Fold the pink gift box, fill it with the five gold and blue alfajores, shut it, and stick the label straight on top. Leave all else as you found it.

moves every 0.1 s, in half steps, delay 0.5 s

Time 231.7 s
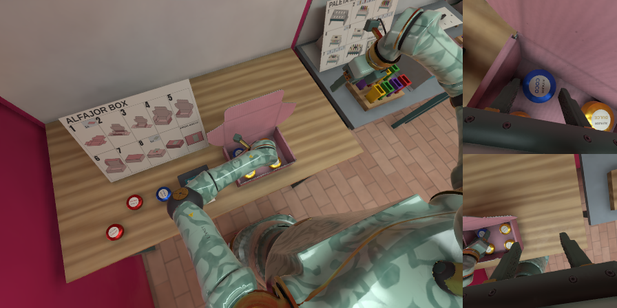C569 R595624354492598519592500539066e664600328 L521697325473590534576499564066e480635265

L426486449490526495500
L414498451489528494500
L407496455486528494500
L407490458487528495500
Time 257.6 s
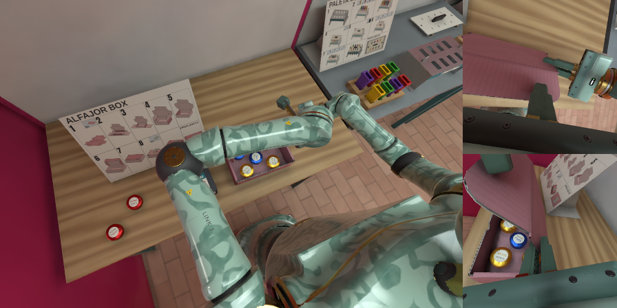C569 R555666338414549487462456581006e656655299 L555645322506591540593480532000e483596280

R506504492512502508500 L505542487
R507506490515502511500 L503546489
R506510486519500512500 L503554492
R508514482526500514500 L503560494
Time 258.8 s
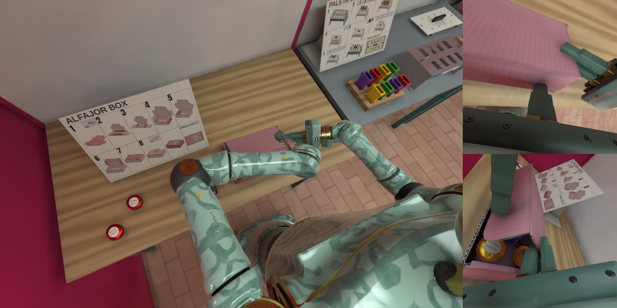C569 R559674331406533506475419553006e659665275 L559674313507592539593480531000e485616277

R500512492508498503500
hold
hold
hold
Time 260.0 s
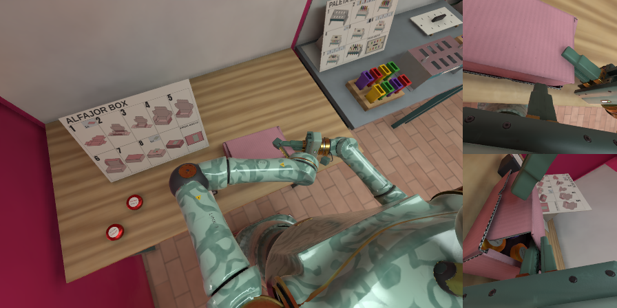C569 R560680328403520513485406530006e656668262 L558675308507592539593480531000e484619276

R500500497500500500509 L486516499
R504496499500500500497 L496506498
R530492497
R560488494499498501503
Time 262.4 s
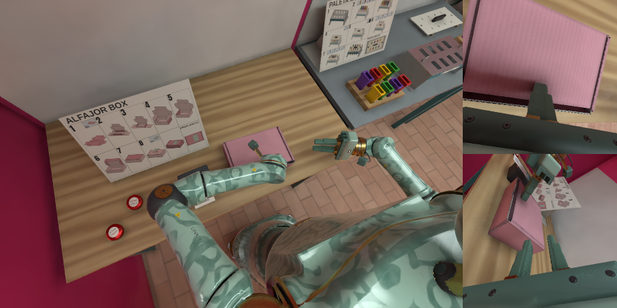C569 R588672325403520513485406530026e676658254 L541686311506592540593480531000e471624264

R472476505463496499500 L484442509500520524500
R473478503463498499500 L482456516503526524500
R473478503463498496500 L483466526505528520500
R473478503463496496500 L486480543507530513500
R473478503465498497500 L488492558508534506500
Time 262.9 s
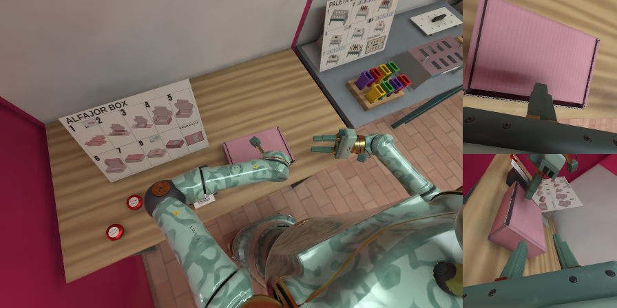C569 R585670325403521509484410540044e677657259 L541678311505592539594482530000e470618266

R473478503465498497500 L492498562508534500500
R473476500463498496500 L493498561510534496500
R473476500463498496500 L492500556510534496500
R473476500463498496500 L488500552511534498500
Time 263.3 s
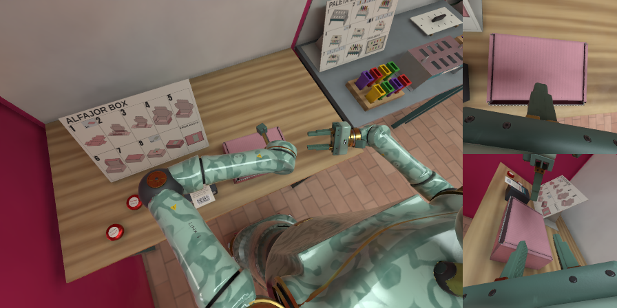C569 R579666326403524501482425563044e680654271 L538668315498591541599497513000e471609270

R473478500465500494500 L483500540511534498500
R473478500465500494500 L479500527510536496500
R473478498465500494500 L475500515509536495500
R473478498463500493500 L469498504509534495500
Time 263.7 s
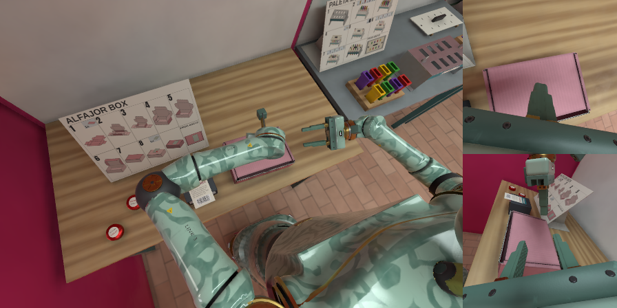C569 R573661327404526492479445581044e679651282 L536667328507589546599498487000e469611268

R473480498465500492500 L464500490509534495500
R473482498465500492500 L458500479509534495500
R473482495465502492500 L456498470509534495500
R473482495465502492500 L456498461509534495500
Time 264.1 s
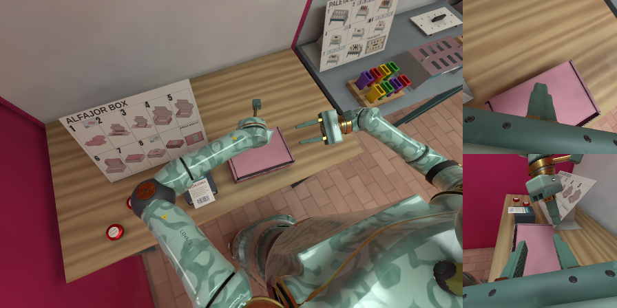C569 R567656327405526485477470592044e676648291 L533667337521585548592499462000e466613264

R473482495465502489500 L454500459507536493500
R470482495465502489500 L454500459507536493500
R472484493467504487500 L456508467507534493500
R472484490468504486500 L461514479506534495500
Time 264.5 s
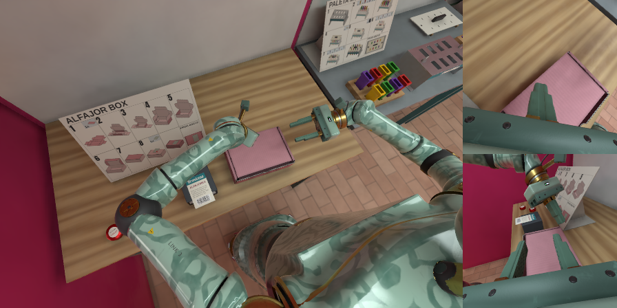C569 R561652327406527477476497597044e672646299 L525667335536581546580498440000e458614255

R471486489467504485500 L465522492507536496500
R471488489467504485500 L472526502509534495500
R472490488468506483500 L484518504506520495500
R472490485468508483500
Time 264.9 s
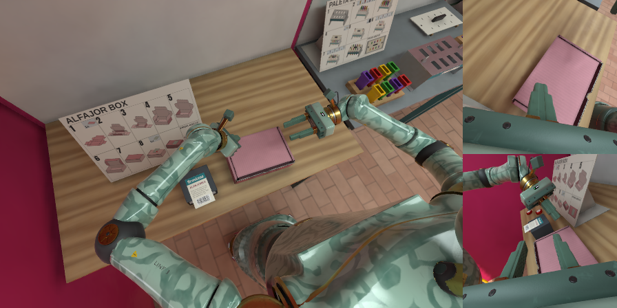C569 R555648326408527472478525594044e668643305 L515667327551577539562499421000e451615243

R471490480470508482500
R471490480471508480500
R471494480471510480500
R473496479473512479500
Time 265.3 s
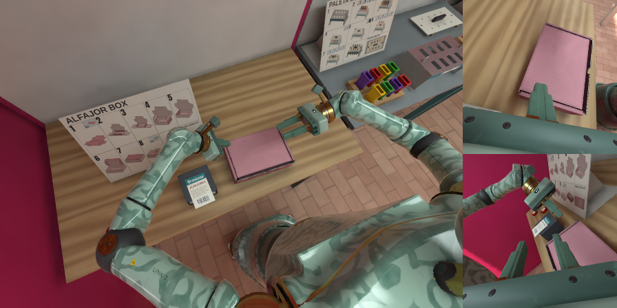C569 R548646324410530467485550586044e663641311 L508671325563572529540502408000e452619240

R474498478475514479500 L500498500
R473500476477516478500
R473502476477518478500
R473504476480520478500
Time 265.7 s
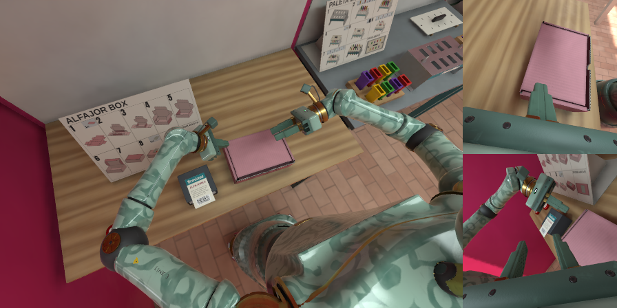C569 R542644320413534465499569572044e658637317 L507672325564571528537502407000e452620241

R471510475481522477500
R471512472484524477500
R473514471485526478500
R476516468487528480500
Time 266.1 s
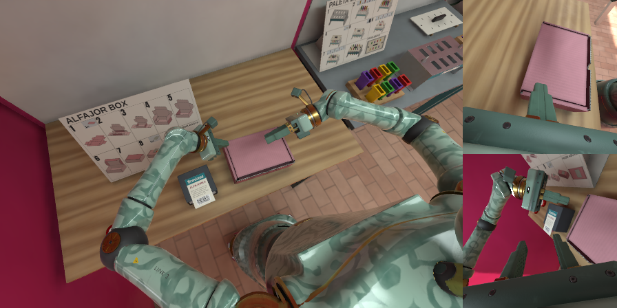C569 R536644316415541467517581556044e653633321 L507672325564571528537502407000e452620241

R477520467488528481500
R477524464489530483500
R477528461491534484500
R478532455489534488500
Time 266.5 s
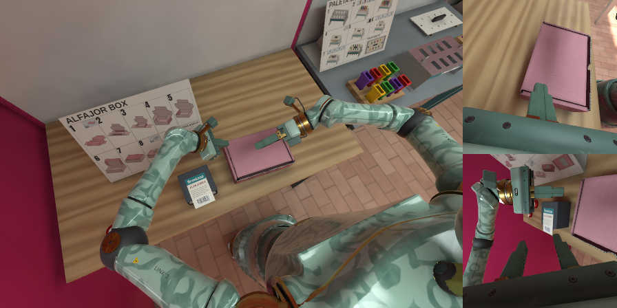C569 R529646310418551474539583540044e646630325 L507672325564571528537502407000e452620241

R478538450486534497500
R480544443486532505500
R482546443485528514500
R487544444484524521500
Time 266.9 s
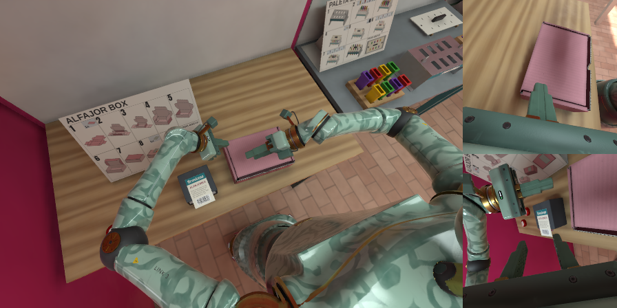C569 R524650303422561485557579523044e637632326 L507672325564571528537502407000e452620241

R488546446483520526500
R486546450485516531500e533566412
R482548454485514533500e532554414
R476550459486510532500e525548412
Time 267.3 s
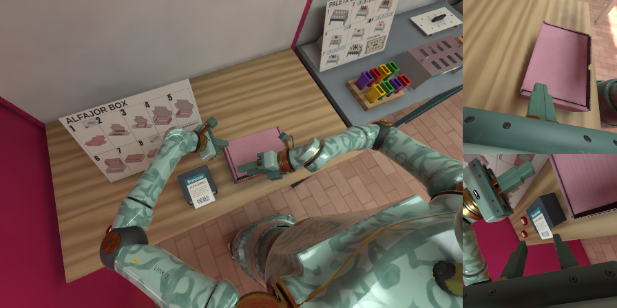C569 R519659293422563499563578500044e627643318 L507672325564571528537502407000e452620241

R464550470489506526500e503536421
R457546480492504521500e484526439
R472528490497502511500
R492510497
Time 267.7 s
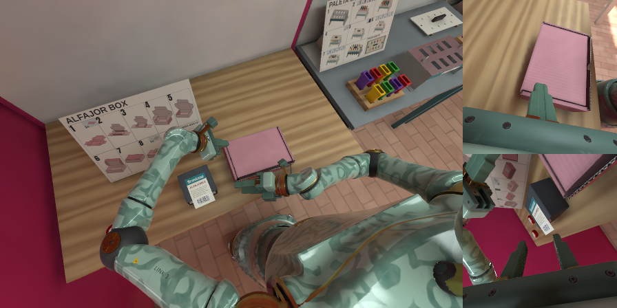C569 R516668282413548505547586482044e631659300 L507672325564571528537502407000e452620241

hold
hold
R463512504
R429522506
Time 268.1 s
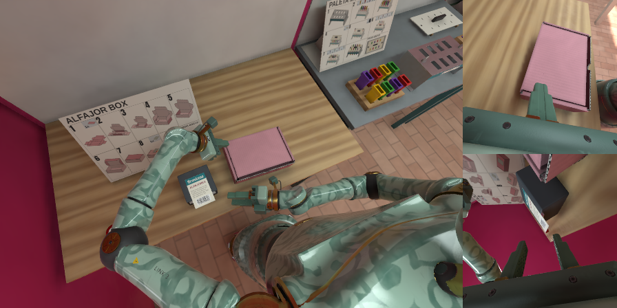C569 R508678275405531506528592472044e631667284 L507672325564571528537502407000e452620241

R429520503
R450514502
R466510501e463494499
R473508503e472494499
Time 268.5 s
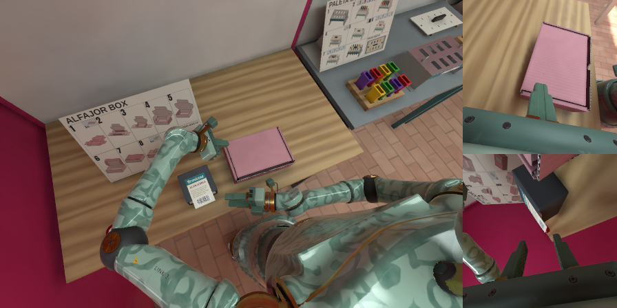C569 R507679275405529507526592471044e631668283 L507672325564571528537502407000e452620241

R483506502e484496501
Re496498501
hold
R503500500500500500460
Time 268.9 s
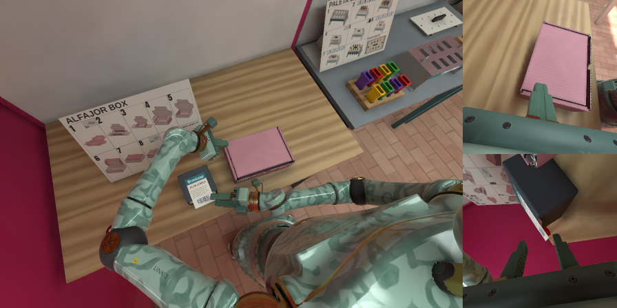C569 R494684276405529507526592472044e618668281 L507672325564571528537502407000e452620241

R501500499500500500460
R500500500500500500473
hold
R501500499
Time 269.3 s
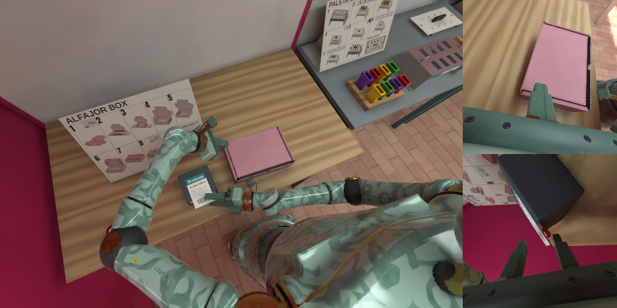C569 R490685276405529506526592472044e614667281 L507672325564571528537502407000e452620241

hold
hold
R505486493
R510468488
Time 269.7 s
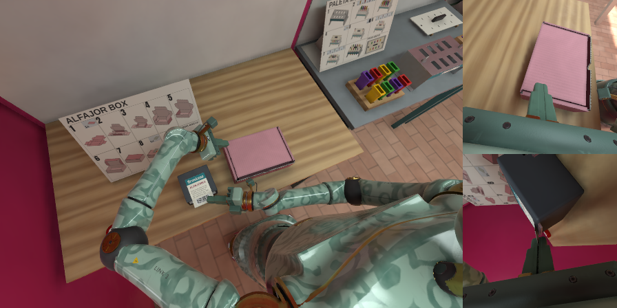C569 R490685276405529506526592471000e614667281 L507672325564571528537502407000e452620241

R522448482
R530436483e519500512
R539432492497502500500e526498517
R549434506494504500500e535498520
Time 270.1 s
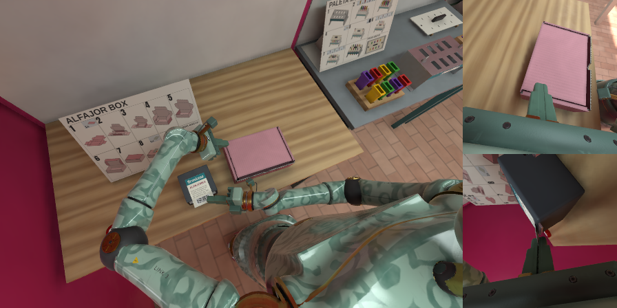C569 R490685276404529506526592472000e614667281 L507672325564571528537502407000e452620241

R564448531490504501500e551496529
R573464552486506499500e568496527
R577474565485506498500e576494523
R578478567483506499500e580486527
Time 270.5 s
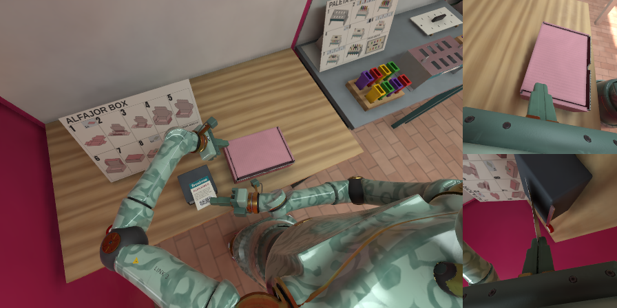C569 R494675273405529507526592471000e617667282 L507672325564571528537502407000e452620241

R581486567483508499500e584476534
R581490567483510499500e586468535
R579496568482508501500
R574500571480508499500
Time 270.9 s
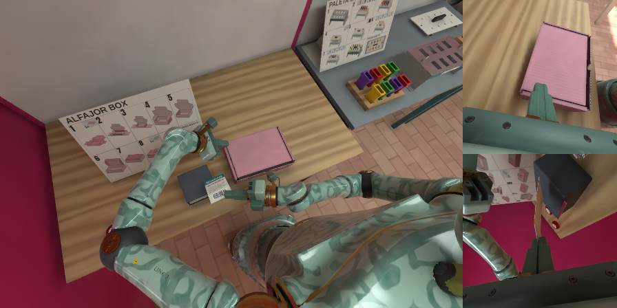C569 R507664279405530508526590464000e628666287 L507672325564571528537502407000e452620241

R565502579483508499500
R553500587486506499500
R540502594490504498500
R529502593493504498500e528434553
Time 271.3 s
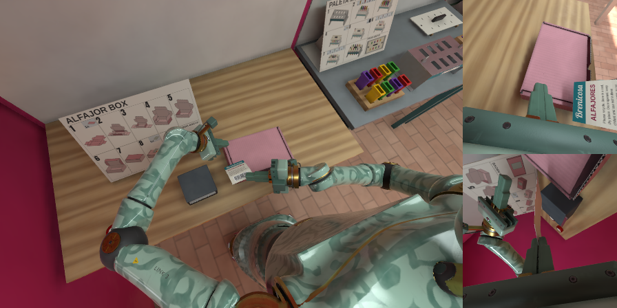C569 R525661293406533509525584452000e646662293 L507672325564571528537502407000e452620241

R516500561
R506498521499502501500
R501500501
R500500497
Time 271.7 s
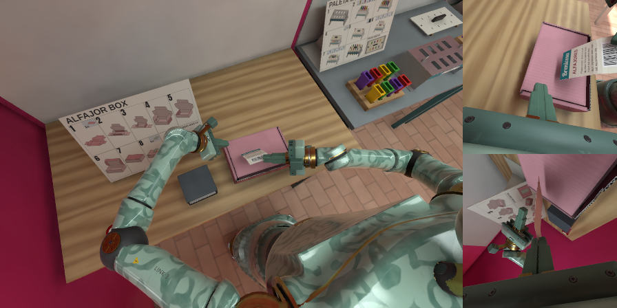C569 R539662310407534509522577440000e662651301 L507672325564571528537502407000e452620241

R499502499
R499522493
R499542487
R501550480
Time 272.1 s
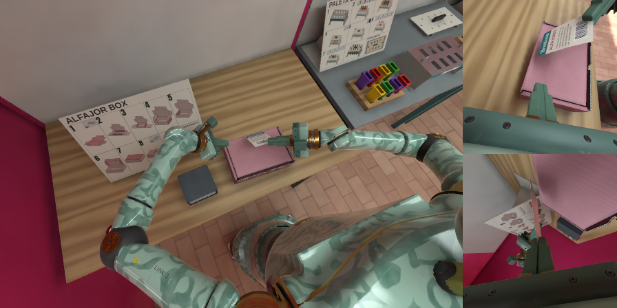C569 R543662323407535510521575437000e666641309 L507672325564571528537502407000e452620241

R504548475
R508548473
R509546475
R508530485
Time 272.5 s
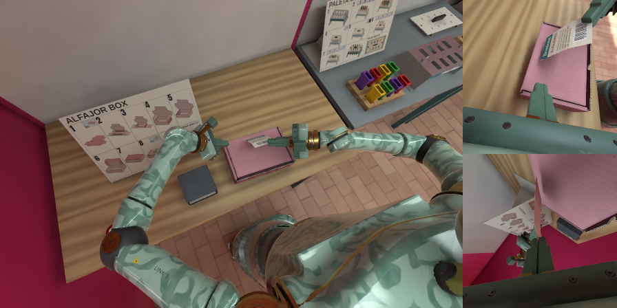C569 R542664322407535510521575437000e666643308 L507672325564571528537502407000e452620241

hold
hold
hold
hold
